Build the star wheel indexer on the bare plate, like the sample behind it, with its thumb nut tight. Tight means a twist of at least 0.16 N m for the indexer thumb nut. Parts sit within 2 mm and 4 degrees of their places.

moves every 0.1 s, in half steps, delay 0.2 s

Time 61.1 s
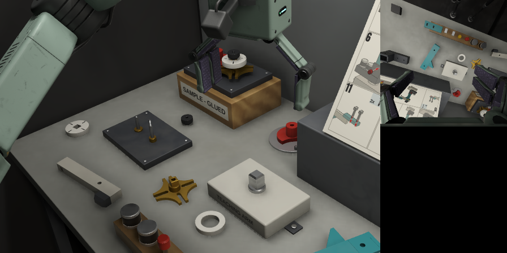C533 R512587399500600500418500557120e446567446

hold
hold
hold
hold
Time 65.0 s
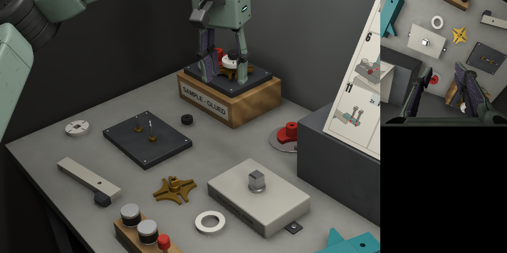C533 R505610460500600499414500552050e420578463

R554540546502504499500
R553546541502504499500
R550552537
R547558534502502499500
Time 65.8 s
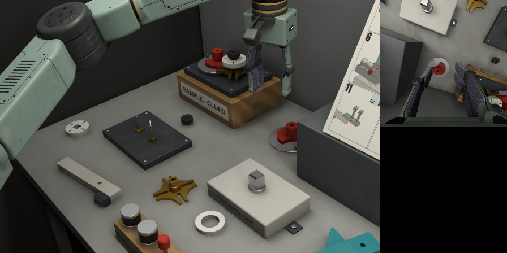C533 R527629478499600499417500555050e441587460

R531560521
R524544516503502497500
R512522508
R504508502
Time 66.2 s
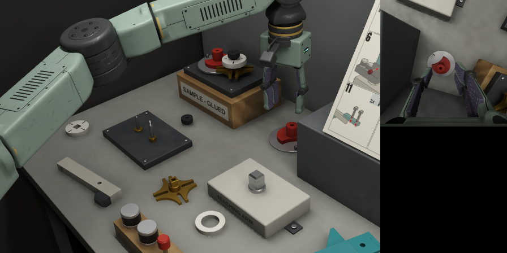C533 R534642483499600499418500557050e449594457

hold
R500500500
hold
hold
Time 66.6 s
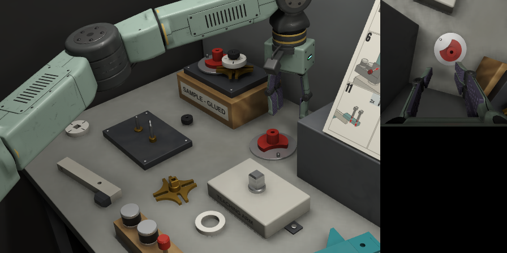C533 R536645484500600500418500558050e450595457

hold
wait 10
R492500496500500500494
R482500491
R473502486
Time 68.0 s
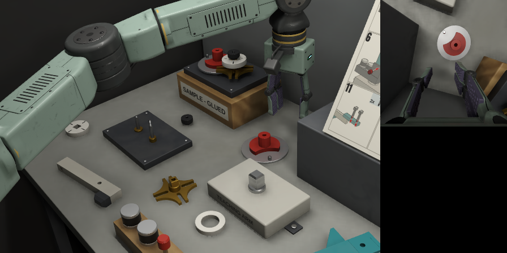C533 R536645484500600500418500558050e450595457

R467504483
R463508481498500501500
R463510481
R467516483
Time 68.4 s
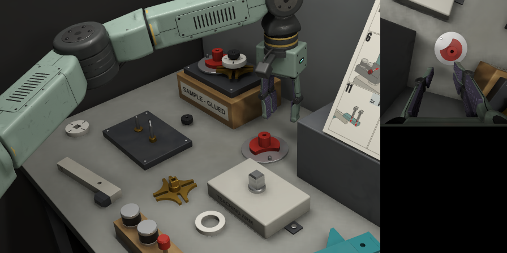C533 R530646481501600501418500558044e443596460

R471522485
R480522488
R485520492
R492510496
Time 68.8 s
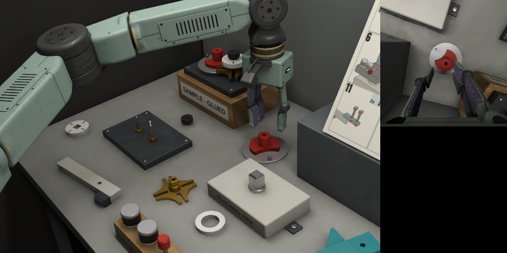C533 R524649478500600500418500557044e435597464

hold
hold
hold
hold
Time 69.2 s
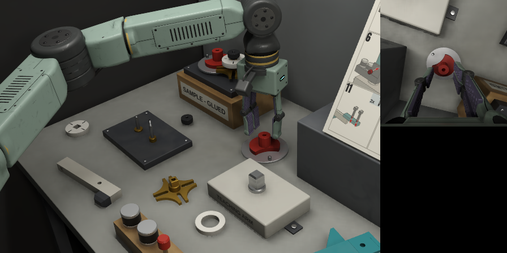C533 R522651477500600500418500557044e432598465

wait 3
R500504500
R500508503
R500516500
R500518500
R500520500
R500518500
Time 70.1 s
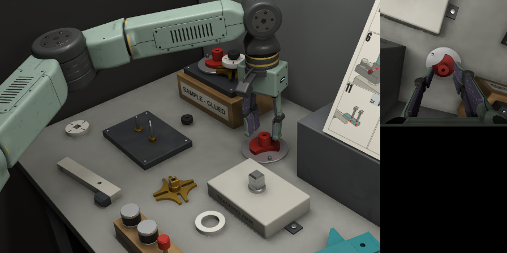C533 R522653477500600500418500557044e432599465

R500516500
R500510500
R500506500
hold
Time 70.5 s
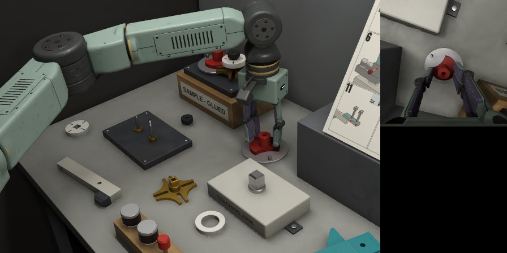C533 R522657477500600500418500557044e432601465

hold
hold
R500500500500500500473
hold
hold
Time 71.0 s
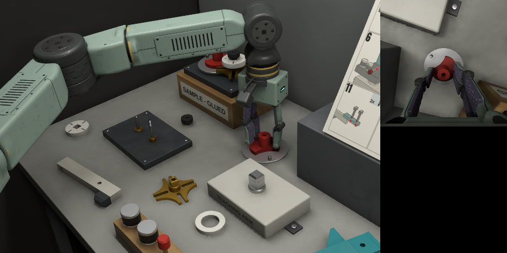C533 R522657477500600500418500557044e432601465

hold
hold
hold
hold
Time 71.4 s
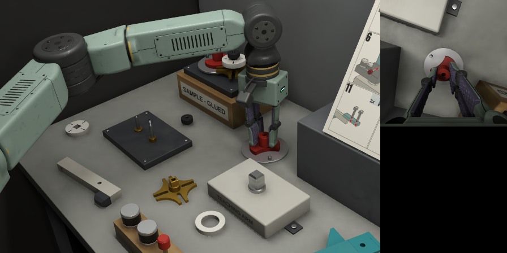C533 R522657477500600500418500557025e432601465

hold
R500500500500500500490
hold
hold
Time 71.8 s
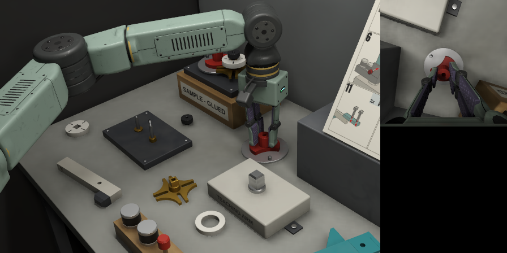C533 R522657477500600500418500558025e432601465

hold
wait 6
R500484500
R500466500500498500500
R498444501500492500500
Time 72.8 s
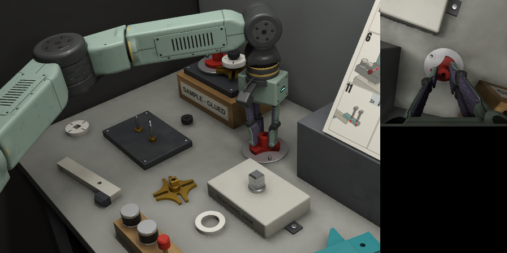C533 R522657477500600500418500558024e432601465

R496436501500484500500
R493442504500476500500
R488458505500470500500
R487470503500466500500
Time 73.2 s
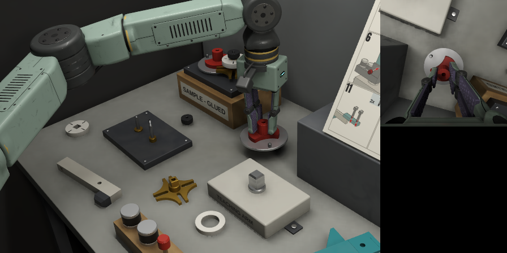C533 R521648477500600500415500553024e432597464

R487476503500464500500
R487478503500464500500
R487480506500466500500
R485482505500466500500
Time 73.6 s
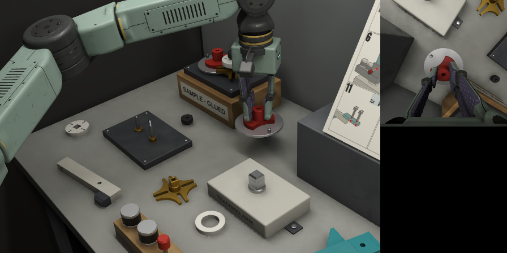C533 R519641478500600500405500531024e430593464

R485484505500466500500
R483484504500464500500
R483484504500464500500
R483484504500464500500
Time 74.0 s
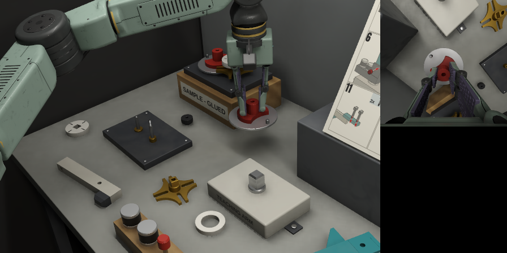C533 R516637479500600500400500507024e428590465

R483486504498466501500
R481486506498466501500
R480486504500466500500
R480486504500466500500
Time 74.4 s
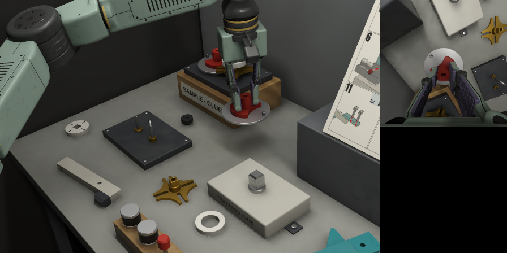C533 R512634480500600500402500481024e424588465

R478488505500464500500
R478488505500464500500
R478488505500466500500
R477490504500466500500
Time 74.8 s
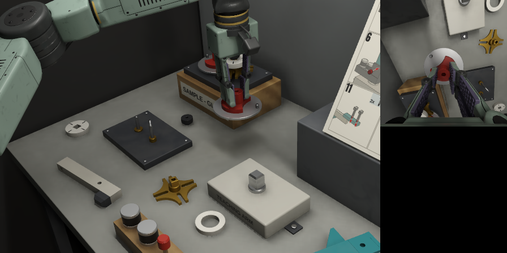C533 R508632481500600500410500457024e420586465

R478492505500466500500
R477492507500464500500
R478494505498464501500
R478496505498466501500
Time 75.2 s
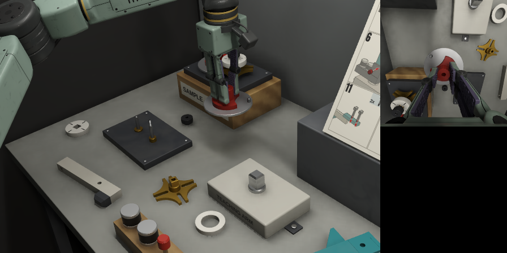C533 R503630482500600500423500436024e416584465

R478496505500468500500
R480496504500472500500
R484496503500480500500
R491498502500488500500
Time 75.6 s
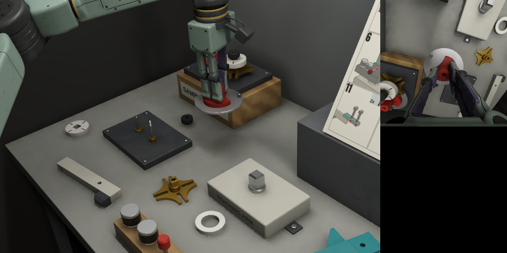C533 R499629483500600500442500419024e411583465

hold
hold
hold
hold
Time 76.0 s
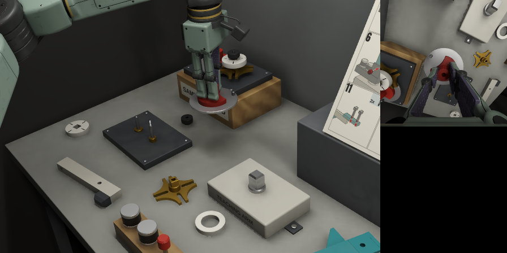C533 R497629484500600500450500413024e409582465

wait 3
R494498502500492500500
R487498506500484500500e490502501
R479500510500474500500e483504501
R475500514500468500500
R472500513500466500500
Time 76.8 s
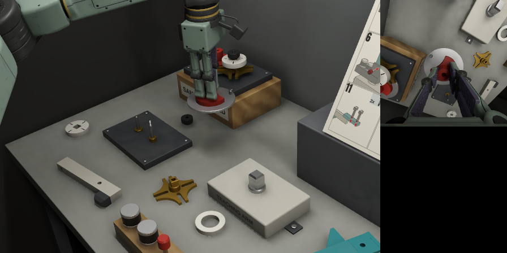C533 R495629484500600500457500410024e408582465

R471500512500464500500
R471498512500464500500
R471496512500464500500
R471498512498464501500
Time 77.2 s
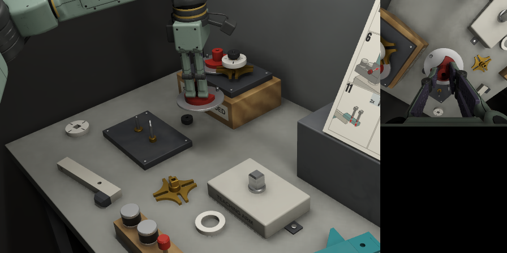C533 R489629487500600500481500402024e403582465

R471502512498464501500
R471504512501464502500
R471502512501464502500
R471500512500464500500
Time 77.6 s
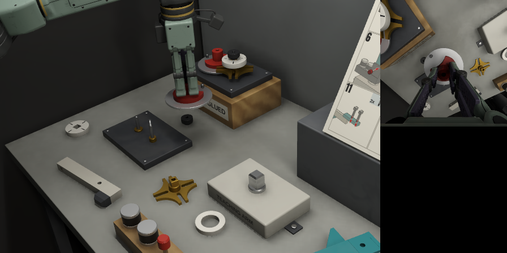C533 R483629490500600500508500400024e398581464

R471500512500464500500
R469500510500464500500
R469500510500464500500
R469500510500464500500
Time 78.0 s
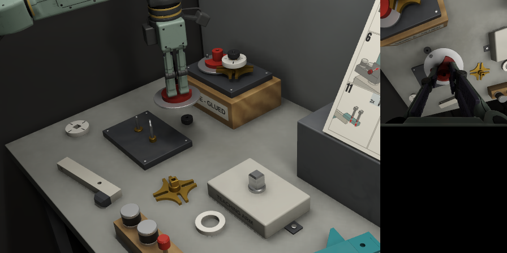C533 R477630492500600500533500406024e393580463

R471502512500464500500
R471502512500462500500
R471502512500464500500
R468502512500464500500
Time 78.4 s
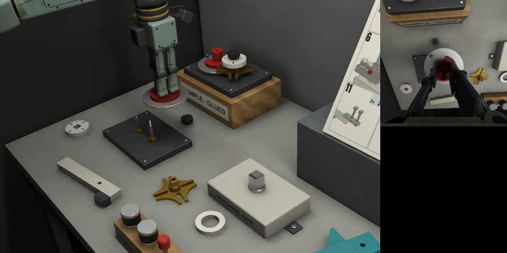C533 R471630495500600500557500418024e388579462

R468504512500464500500
R465506511500462500500
R465506511500464500500
R464506513500464500500
